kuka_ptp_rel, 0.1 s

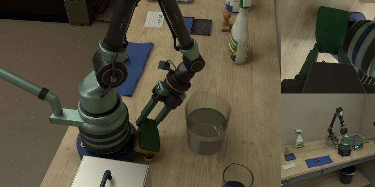R joints 63 15 146 54 89, 54 -106 70, -26 51 -82, -39 72 57, 39. Camera -598 -287 825, 70 21 -69, 22 -97 -7

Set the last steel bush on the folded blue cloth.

PTP_REL {A1 0.12, A2 0.92, A3 -0.13, A4 -0.81, A5 -0.60}
GRIP(36.8)
